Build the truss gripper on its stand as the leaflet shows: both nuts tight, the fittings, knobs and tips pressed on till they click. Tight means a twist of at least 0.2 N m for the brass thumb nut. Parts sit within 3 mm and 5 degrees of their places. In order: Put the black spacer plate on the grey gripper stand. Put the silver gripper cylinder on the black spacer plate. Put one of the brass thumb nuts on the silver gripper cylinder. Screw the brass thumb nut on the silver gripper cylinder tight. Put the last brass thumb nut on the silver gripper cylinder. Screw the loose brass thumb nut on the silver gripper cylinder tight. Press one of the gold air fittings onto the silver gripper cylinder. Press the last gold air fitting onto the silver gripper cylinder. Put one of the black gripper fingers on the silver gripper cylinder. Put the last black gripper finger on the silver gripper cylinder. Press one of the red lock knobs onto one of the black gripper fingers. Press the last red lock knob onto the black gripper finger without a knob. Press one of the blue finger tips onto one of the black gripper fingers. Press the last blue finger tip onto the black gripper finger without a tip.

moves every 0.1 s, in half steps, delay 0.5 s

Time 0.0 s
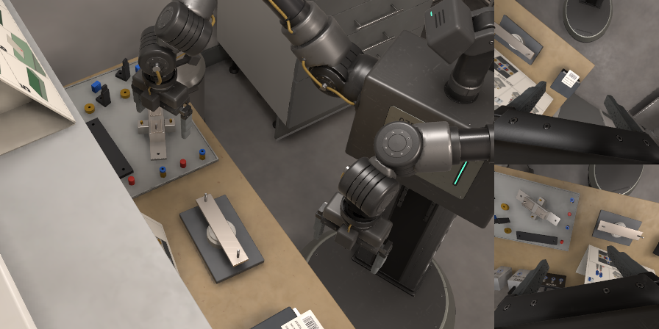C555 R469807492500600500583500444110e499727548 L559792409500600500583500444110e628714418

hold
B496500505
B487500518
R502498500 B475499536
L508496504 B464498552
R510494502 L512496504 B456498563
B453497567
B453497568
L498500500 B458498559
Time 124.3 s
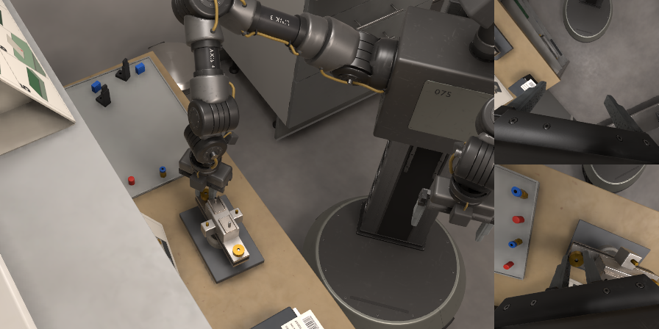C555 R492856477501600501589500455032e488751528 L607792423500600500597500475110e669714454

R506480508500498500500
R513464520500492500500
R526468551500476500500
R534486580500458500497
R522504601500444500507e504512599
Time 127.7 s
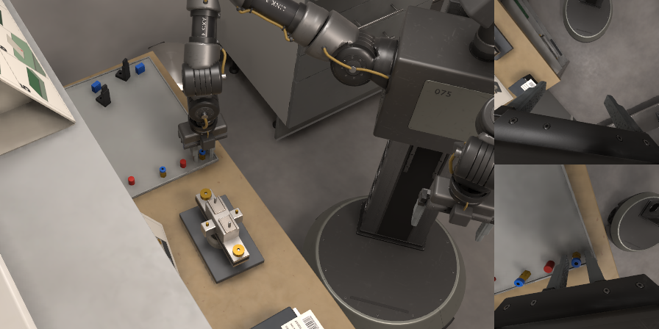C555 R489872517500600500593500537030e490760562 L607792423500600500597500475110e669714454

hold
hold
R502472499500494500500
R504442493500484500500
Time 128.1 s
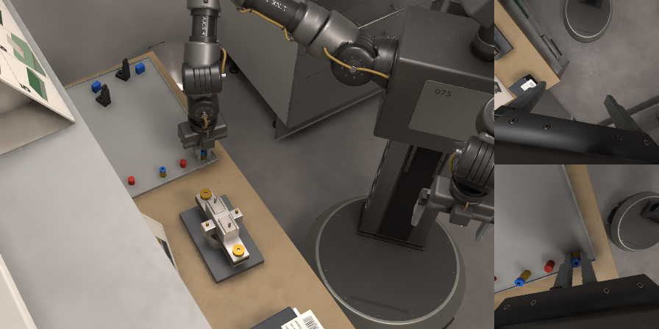C555 R489872517500600500593500537015e490760562 L607792423500600500597500475110e669714454

R512416478500464500500
R527412462500446500500
R538424444500436500500
R546444430500430500500
R550464424501428498500
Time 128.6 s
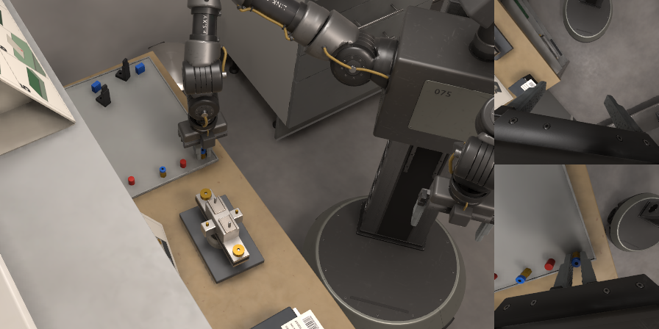C555 R489867516500600500591500541015e492756563 L607792423500600500597500475110e669714454

R550474423501428498500e480500428
R548476422500428500500e487488418
R548472422500428500500e499472413
R547470418498428499500e510462409
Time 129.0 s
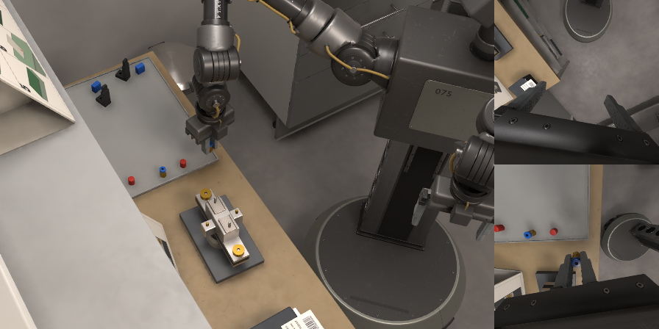C555 R496852506499600499567501574015e493750559 L607792423500600500597500475110e669714454

R544472415498428499500
R533474409498430499500
R519476406499434498500
R501488413499446498500
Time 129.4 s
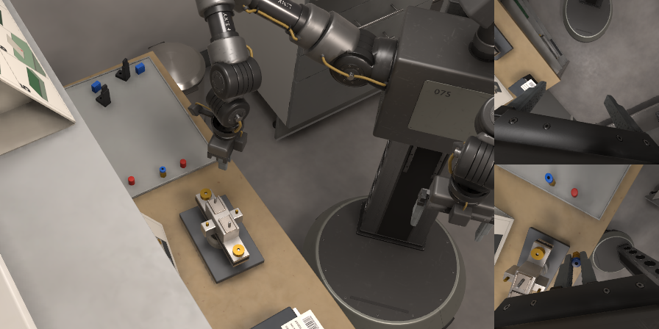C555 R505846491499600500523500597015e491747543 L607792423500600500597500475110e669714454

R486502430498458499500
R484518458498474501500
R491526481498484501500
R497522495500492500500
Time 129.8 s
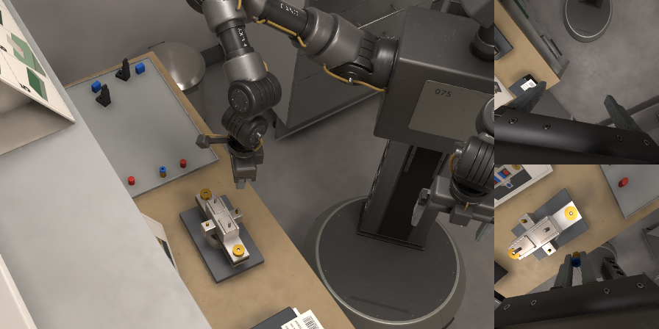C555 R512841474500600501474499597015e495739524 L607792423500600500597500475110e669714454

hold
hold
hold
R500500500
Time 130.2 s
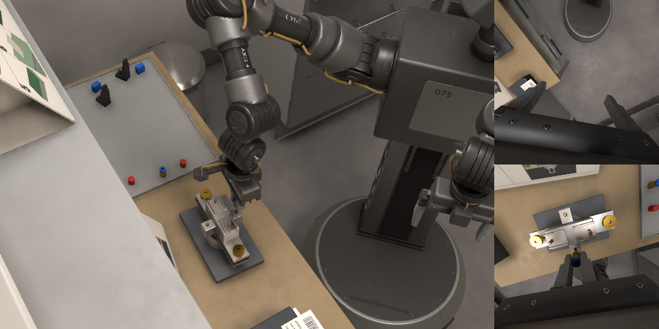C555 R510844464500600500454500589015e497739514 L607792423500600500597500475110e669714454

R500504500
R500508500498500501500
R500510500
R500512500
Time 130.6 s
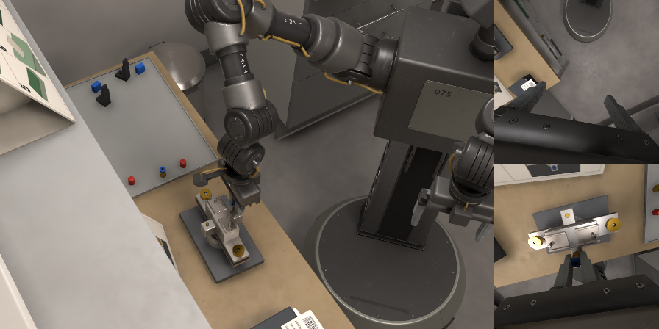C555 R510845464500600500453500588015e496740513 L607792423500600500597500475110e669714454

R502512501
R500500500
R502500501
R500500500
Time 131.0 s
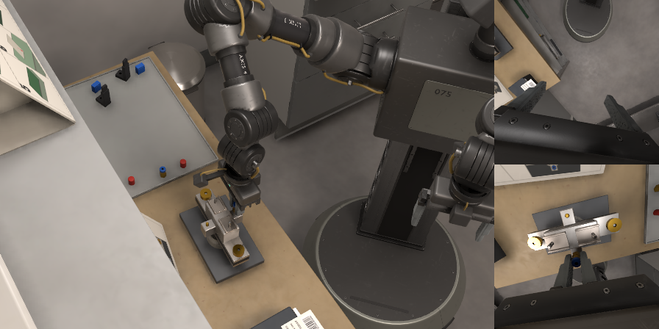C555 R510847464500600499453500588015e496741513 L607792423500600500597500475110e669714454

hold
hold
hold
hold
